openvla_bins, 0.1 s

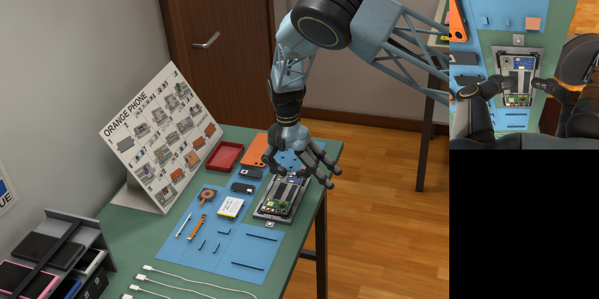R 190 73 1537, 12 84 52, 91 11 -40, 25, tips 0 -25 158, 30 125 157, 0 23 160, -30 118 163. Camera 1034, -12 -80 -59

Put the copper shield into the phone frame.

137 119 141 129 127 129 42 128 128 128 128 128 128 128 128 128 128 128 128
